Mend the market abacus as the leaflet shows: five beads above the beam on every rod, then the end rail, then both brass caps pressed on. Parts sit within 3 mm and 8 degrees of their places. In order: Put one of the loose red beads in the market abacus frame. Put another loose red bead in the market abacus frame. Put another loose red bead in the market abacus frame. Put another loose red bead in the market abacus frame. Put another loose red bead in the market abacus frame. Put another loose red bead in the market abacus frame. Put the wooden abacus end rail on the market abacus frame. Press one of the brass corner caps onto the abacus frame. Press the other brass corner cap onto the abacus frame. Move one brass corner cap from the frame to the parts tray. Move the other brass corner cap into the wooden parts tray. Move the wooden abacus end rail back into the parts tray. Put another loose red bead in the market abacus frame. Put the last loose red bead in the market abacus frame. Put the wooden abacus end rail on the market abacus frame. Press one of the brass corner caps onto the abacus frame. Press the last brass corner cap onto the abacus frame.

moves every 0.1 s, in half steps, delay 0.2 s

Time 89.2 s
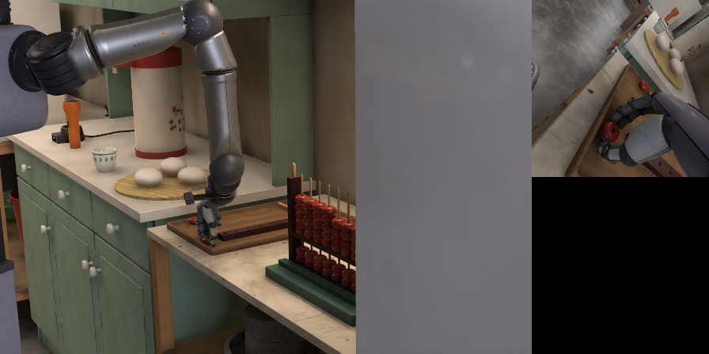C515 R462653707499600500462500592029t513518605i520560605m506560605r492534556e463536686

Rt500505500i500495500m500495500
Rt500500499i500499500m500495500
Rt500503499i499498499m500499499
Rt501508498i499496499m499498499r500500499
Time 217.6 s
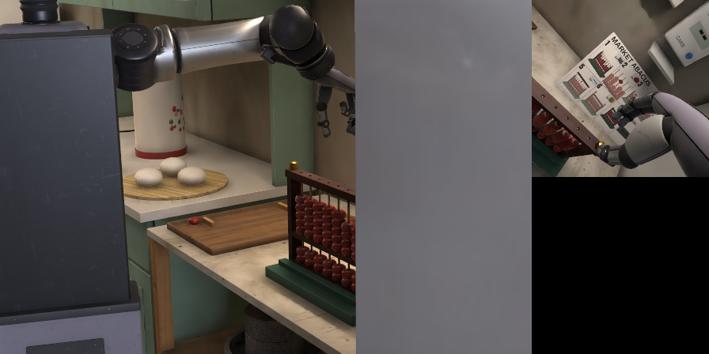C515 R527577616499600500588500547035t513515604i520563605m506564605r492534555e502542676

R532570483t500502500i500498500r500500499
R516568492t500501500i500501500r500500501
R505558497t499500500
R501546502t500499500i500501500
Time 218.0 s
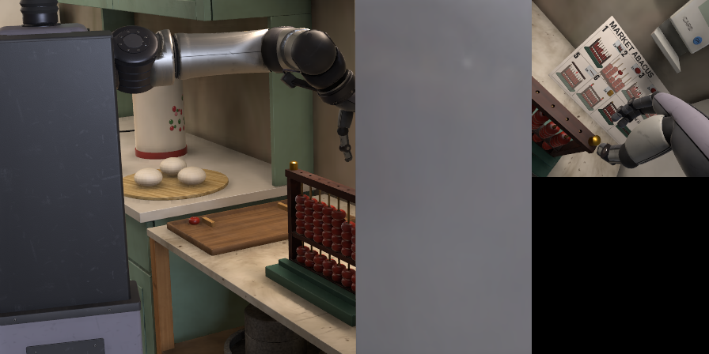C515 R534587612500600501589500547032t513517604i520561605m506562605r492534555e503548671

R499532503
R497518504
hold
R496502502
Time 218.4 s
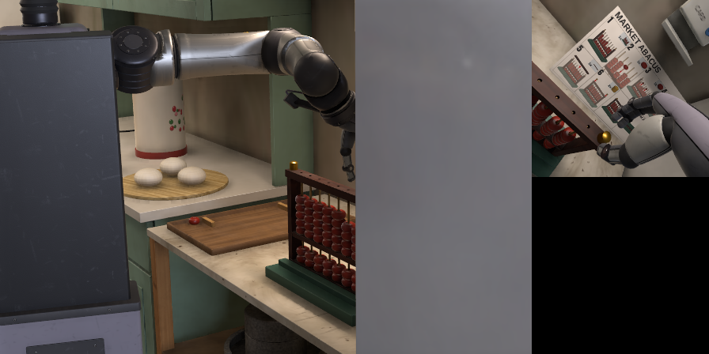C515 R535595612500600500589500546033t513516604i520562605m506562605r492534556e503549670

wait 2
R498500501
R500502500
R502508499
R505512497
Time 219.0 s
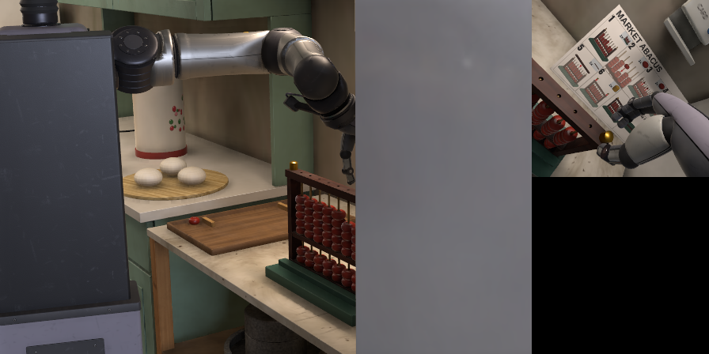C515 R535596612500600500589500546033t513516604i520562605m506562605r492534556e503549671

R505516497
R505516497
R504518498
R502518499
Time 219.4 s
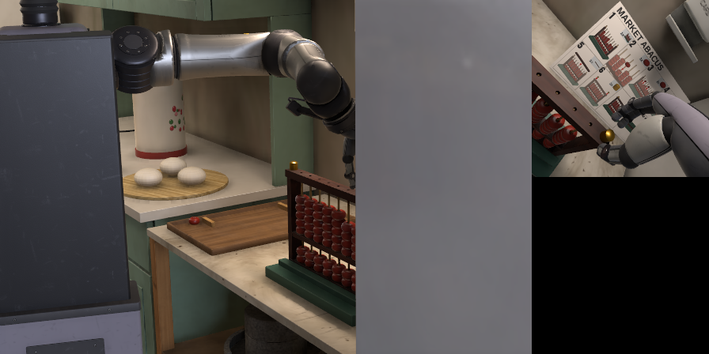C515 R536598611500600500589500546033t513516604i520562605m506562605r492534556e503550670

R500514500
R498510501
hold
hold
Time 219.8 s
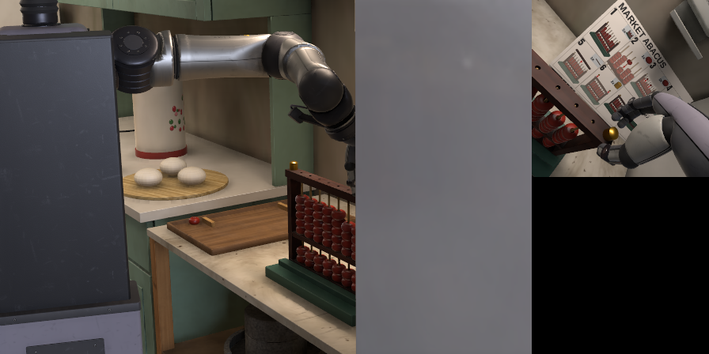C515 R537601611500600500589500546033t513516604i520562605m506562605r492534556e503551669

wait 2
R498498501t500505500i500495500m500495500
hold
Rt500505500i500494500m500495500
Rt500504500i500494500m500495500
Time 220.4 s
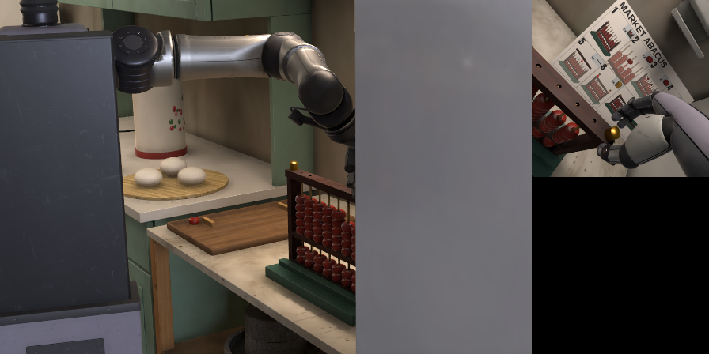C515 R537601611500600500589500546032t513517604i520561606m506561605r492534556e503551669

Rt500504500i500494500m500495500
Rt500504500i500494500m500495500
Rt500504500i500494500m500494500
Rt500504500i500494500m500495500
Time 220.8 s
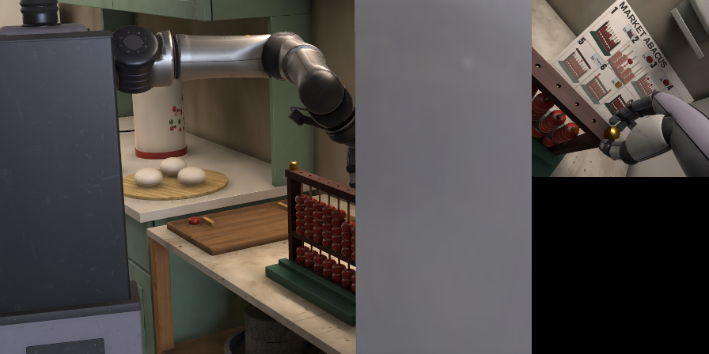C515 R537601610500600500589500546019t513522604i520554606m506554605r492534556e503551669

Rt500504500i500494500m500499500
Rt500505500i500499499
Rt500506498i499495498m499495498r500500499
Rt502518493i498490496m499488495r500500498
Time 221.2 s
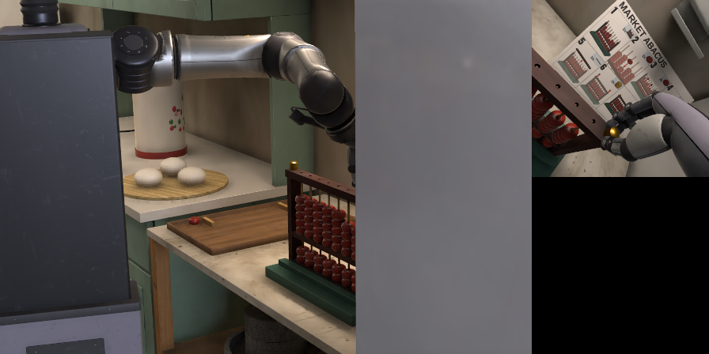C515 R537601611500600500589500546010t513526605i520548606m506551606r492534556e503551669

Rt502523490i497486495m499485493r500500497
Ri497486494
Rt502523489m499486493r500500498
Rt502524489i496486494r500500498
Rt503525489r500500498
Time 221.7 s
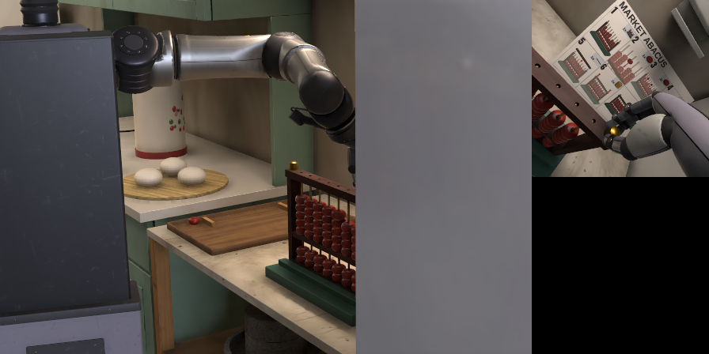C515 R537601611500600500589500546006t513529604i521547606m505549605r492534553e503551669

Rt503526488i496486494m501486493r500500498
Rt504527486i498483492m501485492r500500498
Rt504529485i498482491r500500498
Rt503531484i498481491m499483491r500500498
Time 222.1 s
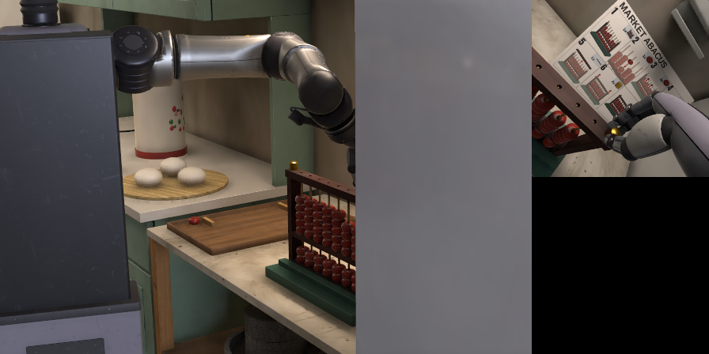C515 R537601611500600500589500546006t512529604i518547606m503548605r492534551e503551669

Rt504532483r500501498
Ri496484493m496482490
R500496500t504528486i496492496m498482490
R500492500t504530484i496491495m499480488r500501499
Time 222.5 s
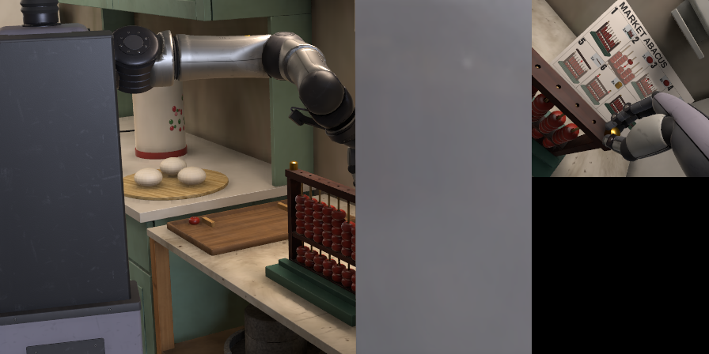C515 R537601611500600500589500547003t513529604i521542604m506550606r492534548e503551669

R501490502i496489494
R502488499
Ri496492496
R500486500
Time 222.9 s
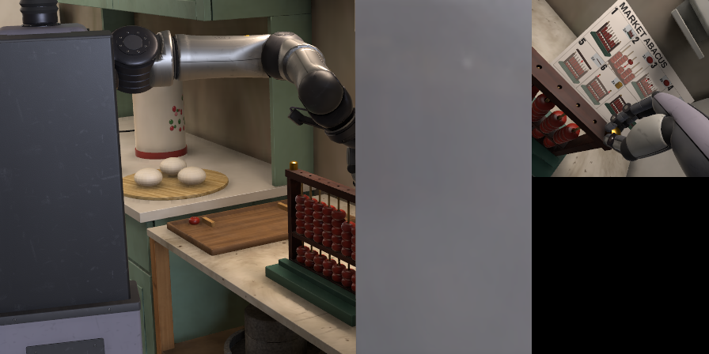C515 R537601611500600500589500546003t513530604i521541603m507550606r492536547e503551669

hold
hold
hold
hold
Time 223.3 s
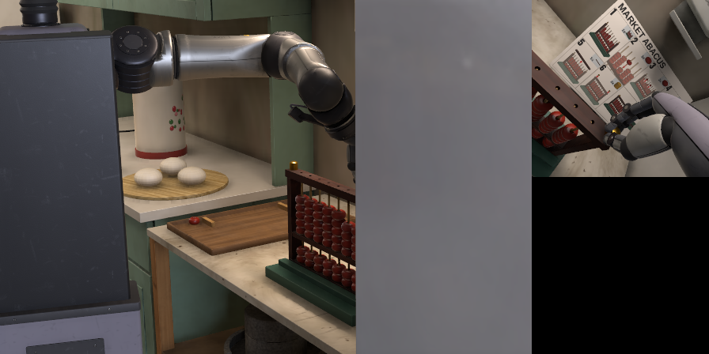C515 R537600611500600500589500546002t513530604i520541604m507550606r492536547e503551669

Rt502516494i498496498m498489495
Rt501500500i500499500m500499500
Rt500499500i500501500m500501500
Rt500498500i500502500m501503500
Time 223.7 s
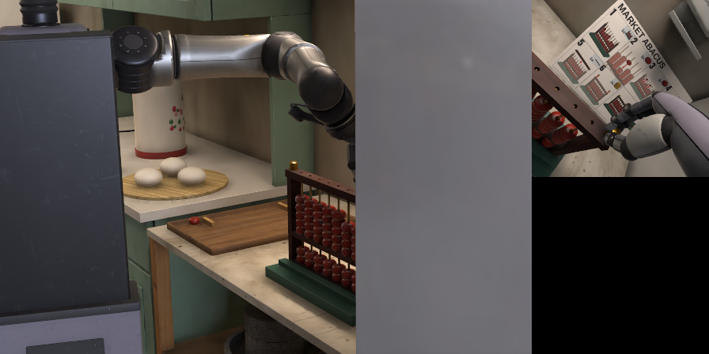C515 R537600611500600500589500546003t513530604i520541604m506550606r492536547e503551669

Rt500497499i500504499m501504499
Rt500493500i501511500m500507499r500499502
Rt499491500i502516501r500499504
Rt499494501i500517501m499504499r500498505
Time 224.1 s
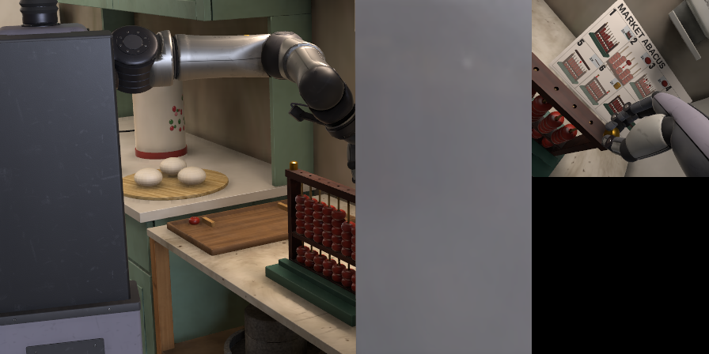C515 R537600611500600500589500546009t514527604i521544604m506553606r492536547e503551669

Ri498508501r500499505
Ri498501501r500499504
Rt500501500r500500503
Rr500500502
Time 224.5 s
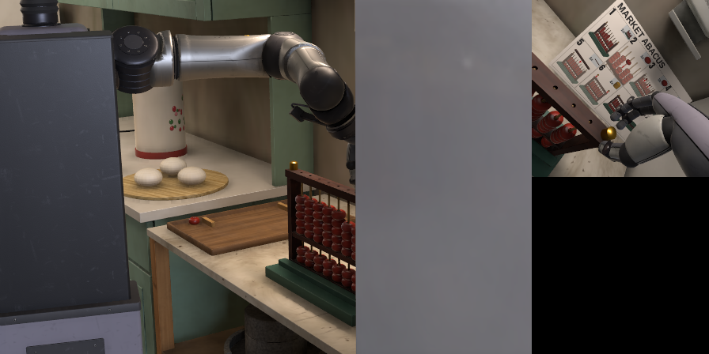C515 R537600610500600500589500546028t513519604i521561605m506559605r492534552e503551669

hold
R496500500
hold
Rm500499500
R496500500
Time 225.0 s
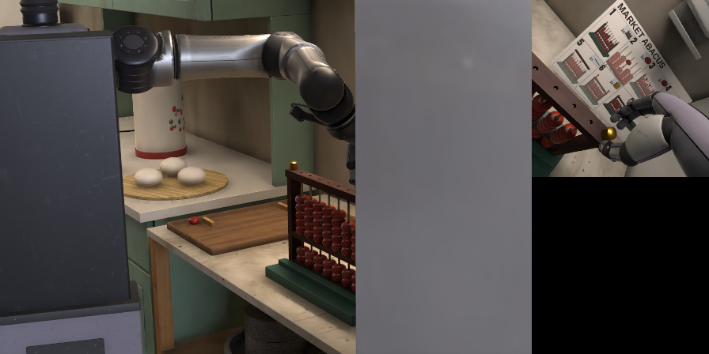C515 R537600610500600500589500546026t513520604i520559606m506559605r492534555e503551669

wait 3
R496500502
hold
R496502502
R498502501
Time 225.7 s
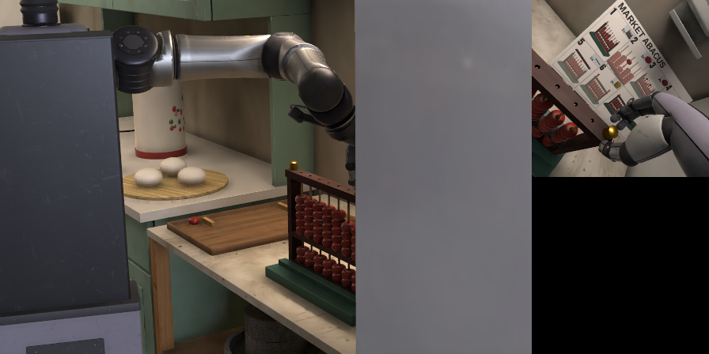C515 R537600610500600500589500546025t513520604i520559606m506558605r492534555e503551669

R498502501
hold
hold
hold
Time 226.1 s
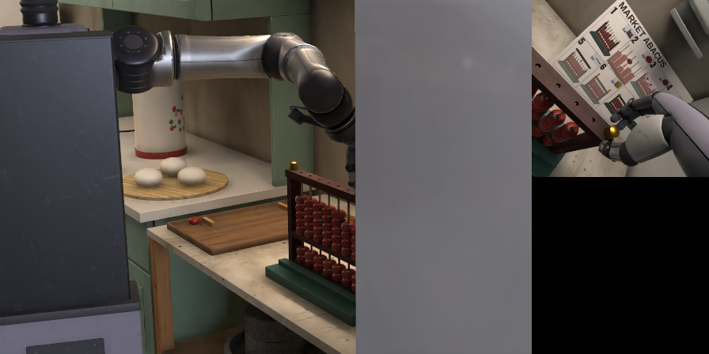C515 R537601610500600500589500546025t513520604i520559606m506558605r492534555e503551669

Rt500504500i500495500m500496500
Ri500494500m500495500
Rt500504500i500494500
Rt500504500i500494500m500495500
Rt500504500i500494500m500495500
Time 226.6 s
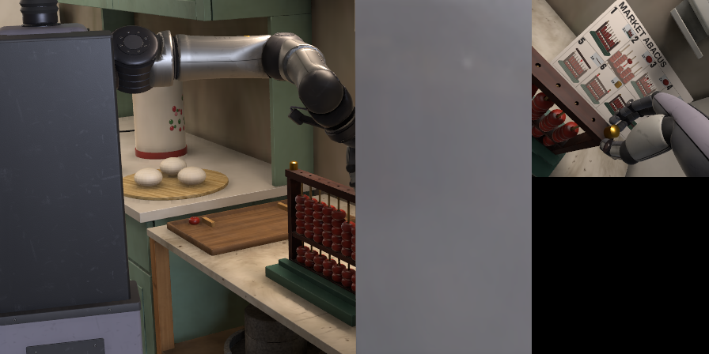C515 R537601610500600500589500546018t513523604i520554606m506555605r492534555e503551669

Rt500504500i500494500m500495500
R496498502t500504500i500499499m499500500
Rt500501500i499497499m499499500
Rt500505498i499495498m499497498r500500499
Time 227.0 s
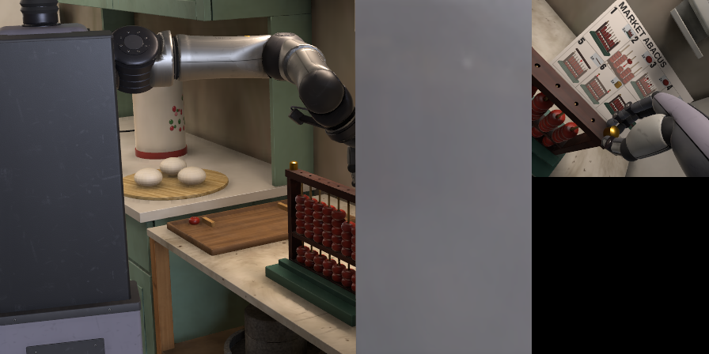C515 R537601610500600500589500546010t513527605i521549606m506551606r492534555e503551669

Rt501508497i499492498m500494497r500500498
Rt501507498i499494498m500495498
Rr500500497
hold
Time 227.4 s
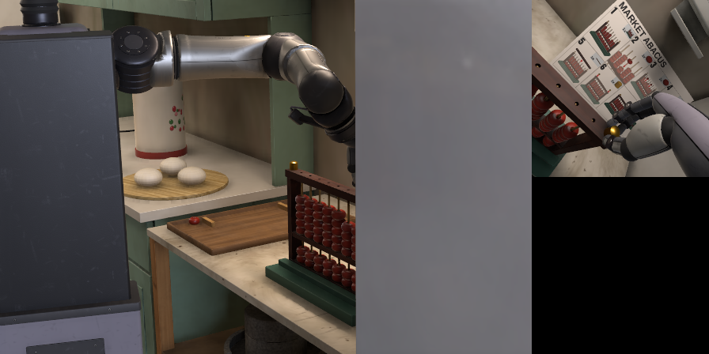C515 R537601610500600500589500546008t513528604i521548606m505550605r492534554e503551669

Rr500500498
Rr500500498
hold
Rr500500498
hold
R496496502
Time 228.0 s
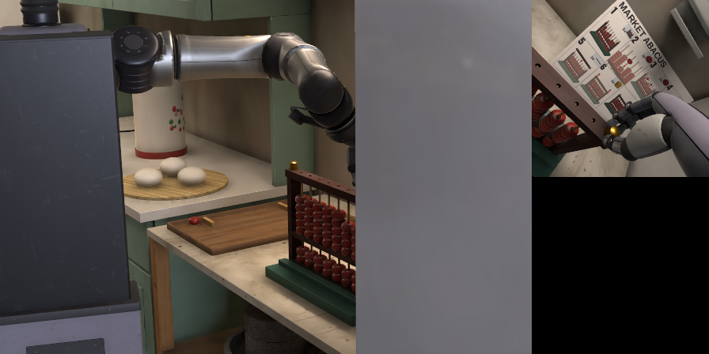C515 R537601610500600500589500546008t513529604i521549605m505550605r492534550e503551669

R496492502r500501499
R496488502
R498486501
R498484501i498494498r500501499
R498480501
R498478501
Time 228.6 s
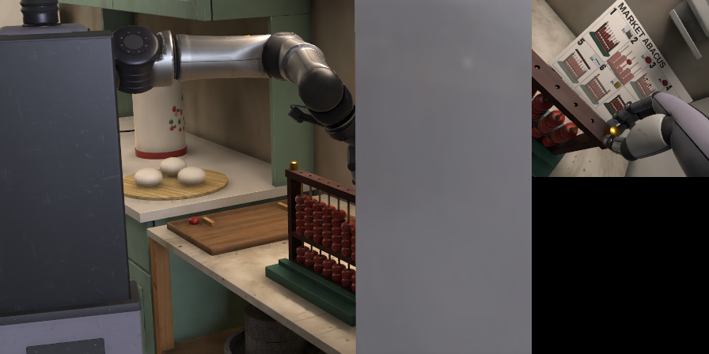C515 R537600610500600500589500546008t513528604i520549605m505550605r492535549e503551669

R498478501t501507498r500501499
R498480501
R498482501
R498486501
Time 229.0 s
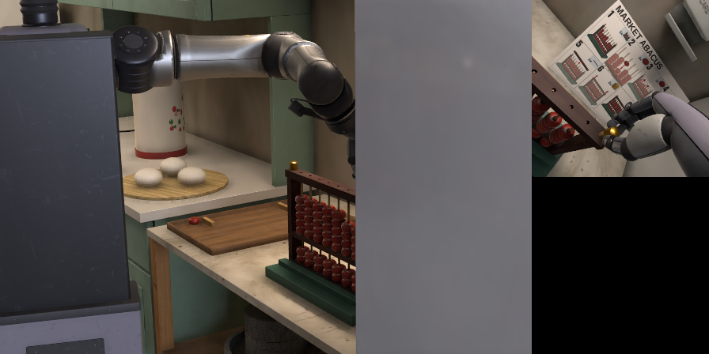C515 R537597610500600500589500546008t512528604i520548605m505550605r492536548e503551669

hold
hold
R496496502
hold
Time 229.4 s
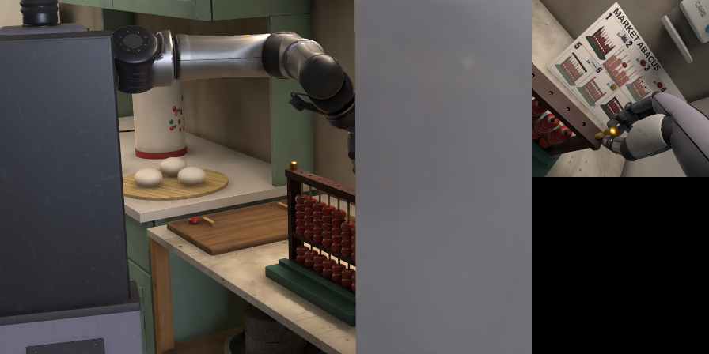C515 R537595610500600500589500546008t512528604i520548605m505550605r492536547e503551669

hold
R496492505e499512503
R496486509
R495476516
R493468524
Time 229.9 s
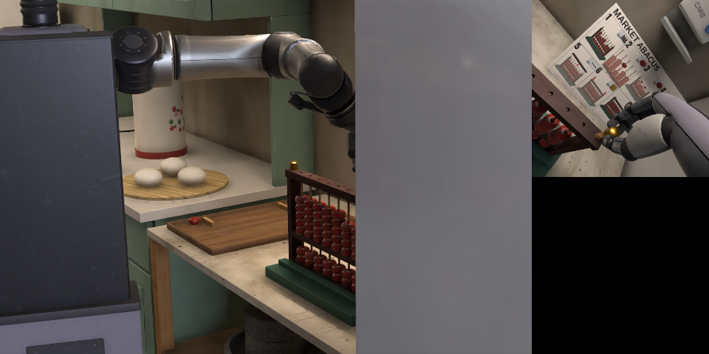C515 R537595610500600500589500546008t512528604i520548605m505550605r492536547e503551669

R488464538500496500500
R485462553500494500500
R481470571500488500500
R480478585500482500500
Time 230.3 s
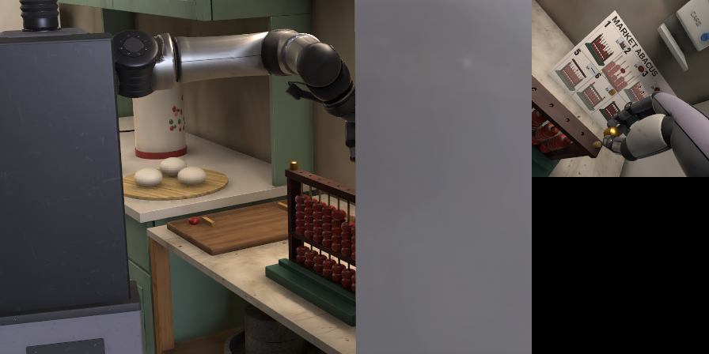C515 R536590614500600500588500547008t512528604i520548605m505550605r492536547e503550672

R476488596500478500500t501508497
R476492603500476500500t501510496m500496498
R476492608501474502500i499494498
R477492610501474502500t501510497
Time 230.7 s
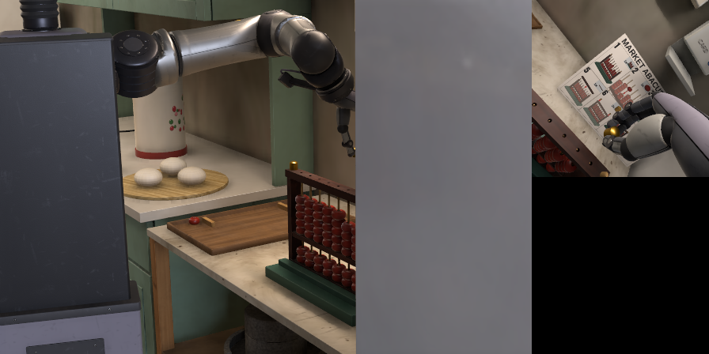C515 R533587627500600500584500555008t512528604i520548605m505550605r492536547e500542682

R478494611501474502500
R476498612500474500500
R475502611500474500500
R472506610500474500500
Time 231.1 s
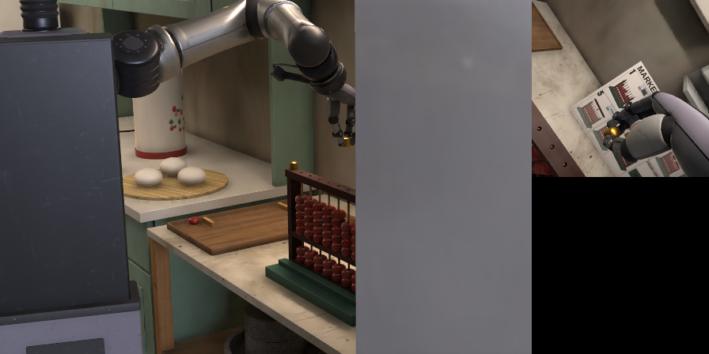C515 R530586644500600500575500566007t512529604i520548605m505550605r492536547e493534694

R473510607501474502500
R473512607500474500500
R475512606500474500500
R475514606500474500500
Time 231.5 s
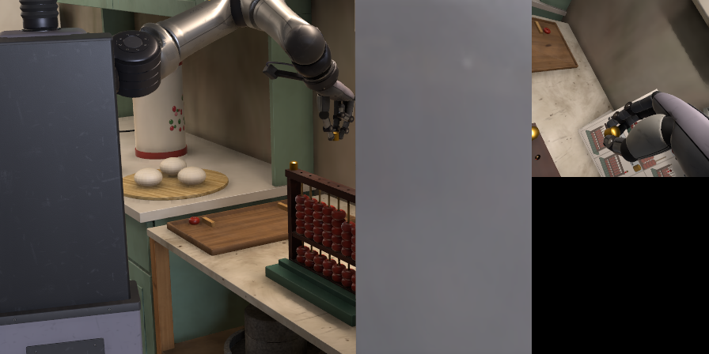C515 R526587661500600500566500576007t512529604i520548605m505550605r492536547e483529705

R473516607500474500500
R474520604500476500500
R473526603500476500500
R474534600501476502500
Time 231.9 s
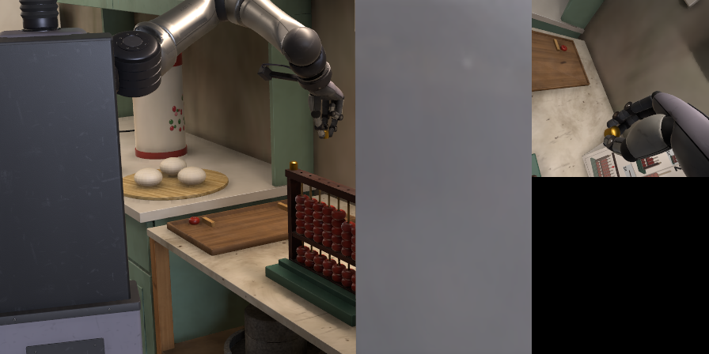C515 R522590678500600500554500584007t512529604i520548605m505550605r492536547e473526714

R473540598501476502500
R473546598500478500500
R474552595502484499500
R475560590
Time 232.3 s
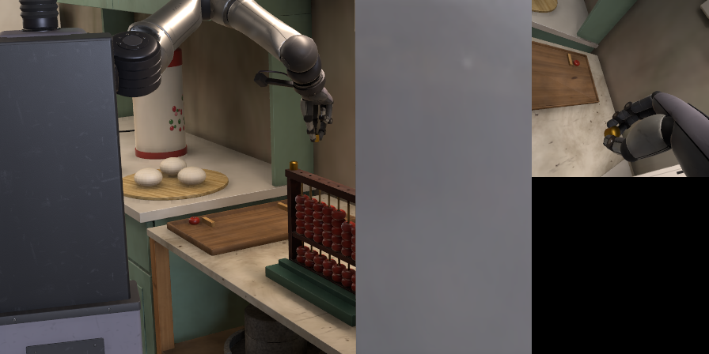C515 R519595693499600500543500590007t512529604i520548605m505550605r492536547e463526720

R478566582
R482574573
R485580569
R486584564500500500500
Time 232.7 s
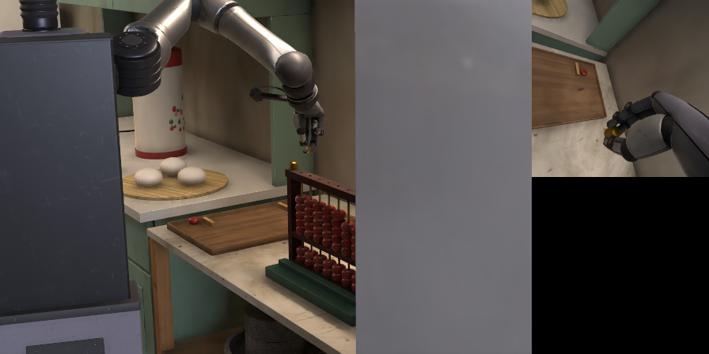C515 R515605707500600500538500592007t512529604i520548605m505550605r492536547e456527723

R487588561
R488590558
R487594552
R486598546
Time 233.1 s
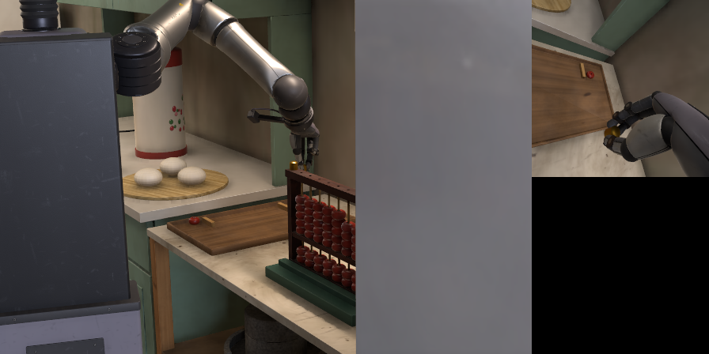C515 R513619718500600500538500593007t512529604i520548605m505550605r492536547e455532725

R487598536
R490598528
R492590520e517564502
R495582512
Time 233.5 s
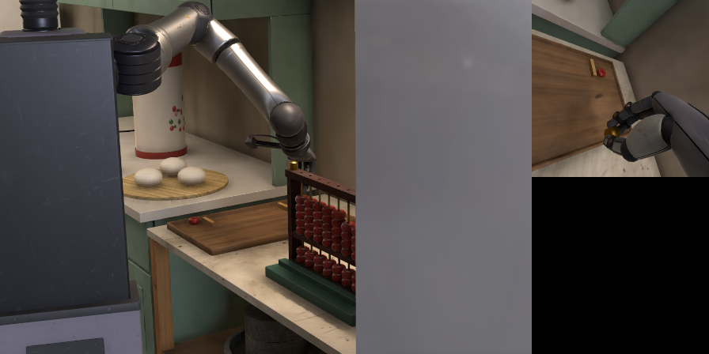C515 R511634725500600500538500593007t512529604i520548605m505550605r492536547e456539727

R498568508
R498556505
R497542504t503509497i499493498
R496528502
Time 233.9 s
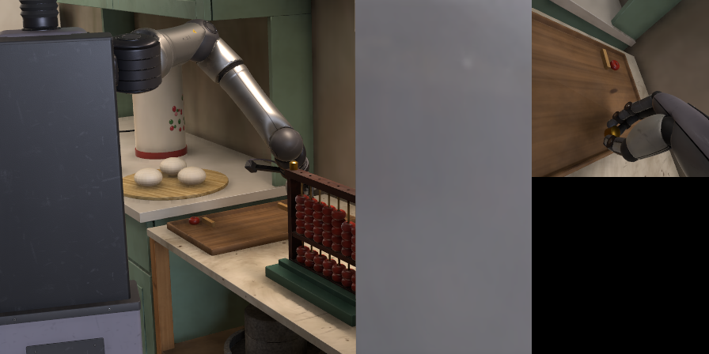C515 R511647727499600500538500593007t512529604i520548605m505550605r492536547e459549727

hold
hold
hold
hold
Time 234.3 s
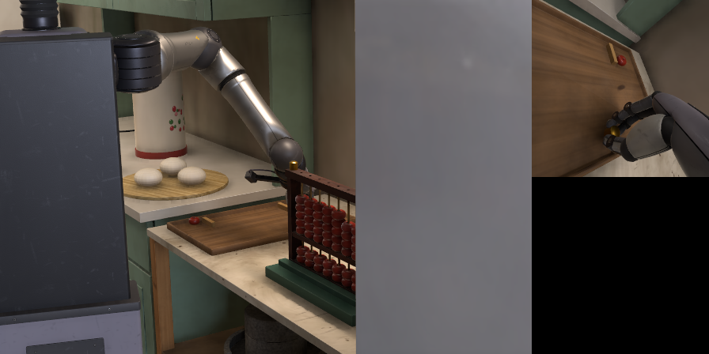C515 R511652728500600500538500593007t513529604i521548606m505549605r492536547e460553727

hold
hold
R499500498
R500500496
hold
R499498498
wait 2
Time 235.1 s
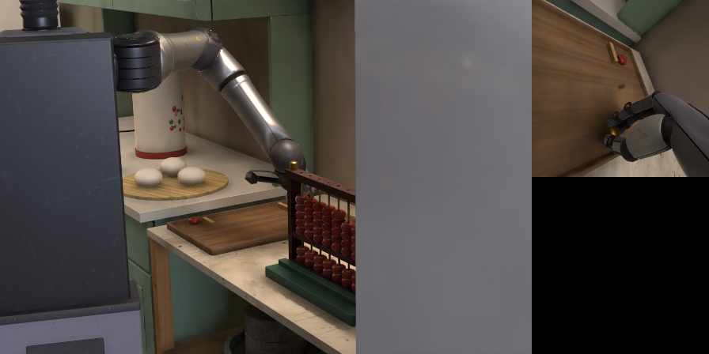C515 R511652727500600500538500593007t513529604i521548606m505549605r492536547e460553726

R497500499
R499502498
R499504498
R499504498
hold
R497502499
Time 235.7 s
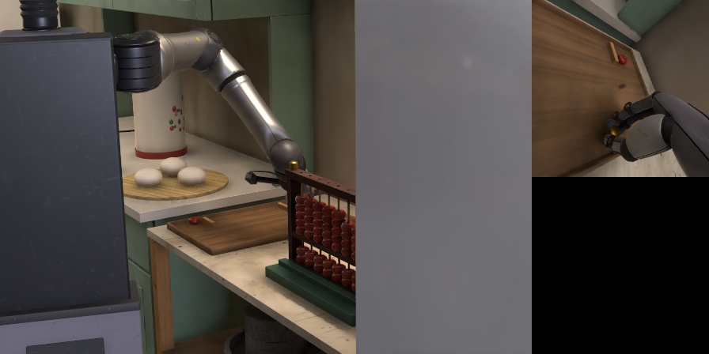C515 R511653727500600500538500593007t513529604i521548606m505549605r492536547e460553726

hold
hold
Rt501509497i498492497
hold
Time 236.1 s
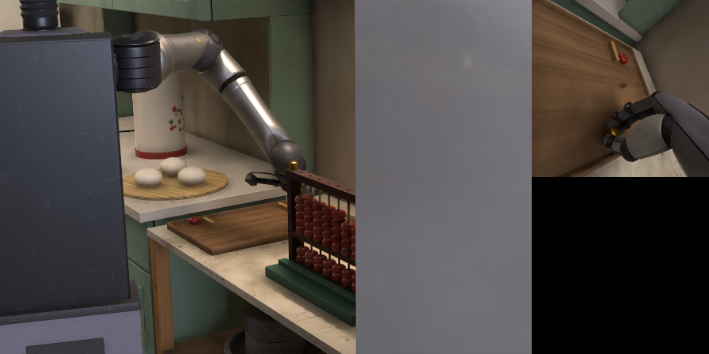C515 R511653727500600500538500593007t513529604i521548606m505549605r492536547e461554726

hold
Rt501505499i499496499m500498500
Rt501500500i500501500m500499500
Rt501499500i500502500m500502500
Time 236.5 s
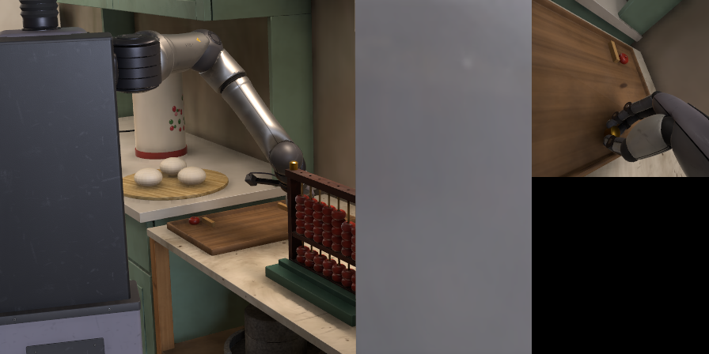C515 R511653727500600500538500593007t512529604i521547605m505549605r492536547e461554726

Rt501498500i500503500m500503500
Rt500497500i500504500m500504500
Rt500492500i500511500m500509500r500499502
Rt500490500i500512500m500510500r500498505
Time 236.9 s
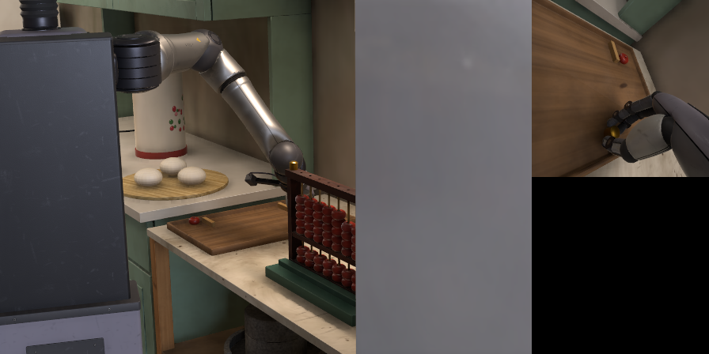C515 R511653727500600500538500593012t513526604i521550606m505552605r492536547e461554726

Rt500493500r500498506
Rr500499505
Ri499501499r500500504
hold
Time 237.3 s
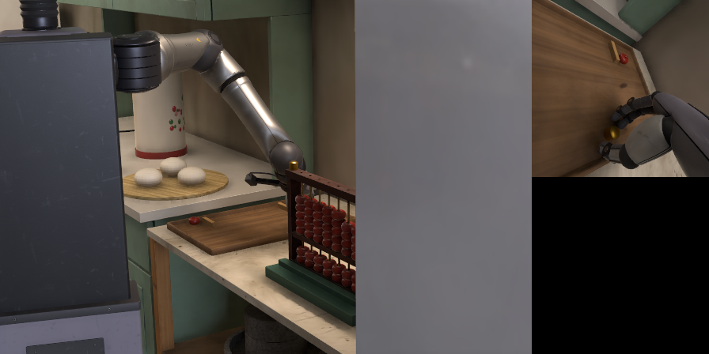C515 R511653727500600500538500593031t512518604i521562606m505562605r492534552e461554726

Ri499500500
Rt500499500
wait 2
R500492500
R500484500
R500470500
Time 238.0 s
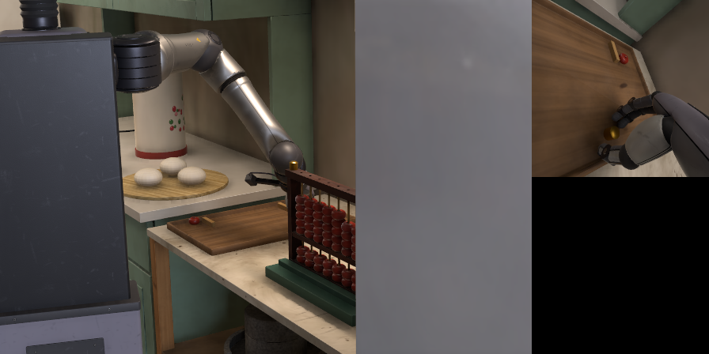C515 R511653727500600500538500593033t512516604i520562605m505562605r492534555e461554726

R499458498
R497442499
R498428496
R497412495
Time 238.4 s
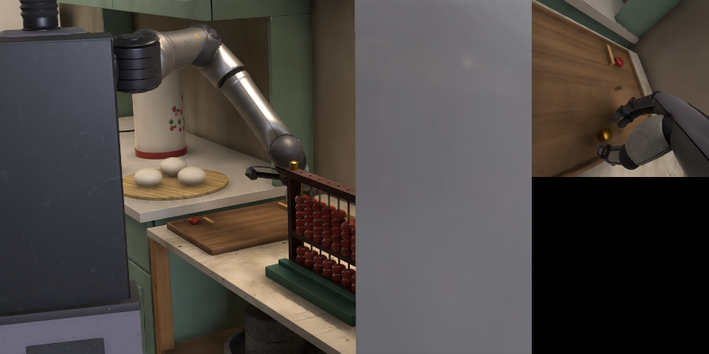C515 R511649727500600500538500593033t512516604i520562605m505562605r492534555e460551727

R497398490e470434503
R498392483
R495390473
R494390463
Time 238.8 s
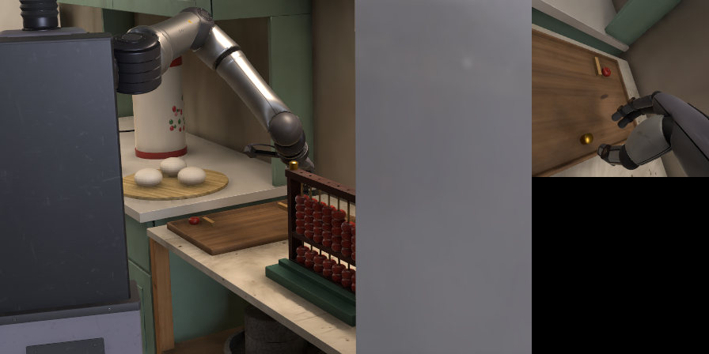C515 R511635727500600500538500593033t512516604i520562605m505562605r492534555e457542727

R493392456
R491396448
R487400441
R486404435
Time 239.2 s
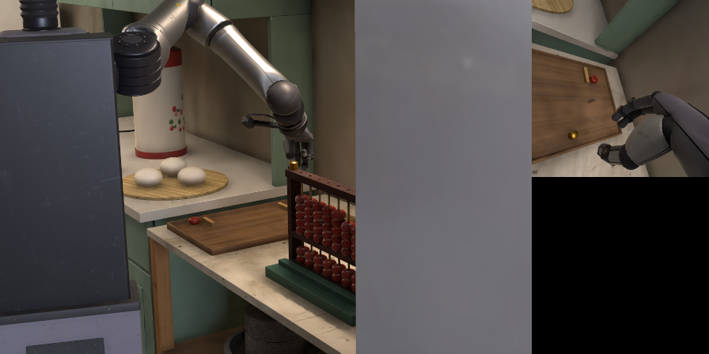C515 R510618721500600500538500593033t512516604i520562605m505562605r492534555e452532726

R487408428
R488416422
R490424417
R491432410
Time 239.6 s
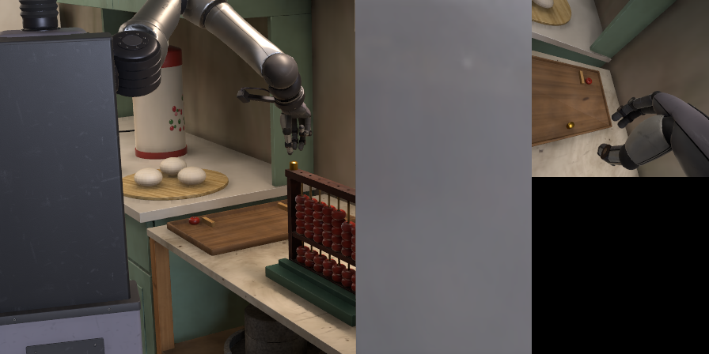C515 R509604711500600500538500593033t512516604i520562605m505562605r492534555e449523724

R491442403
R492452396
R493462393
R496472389
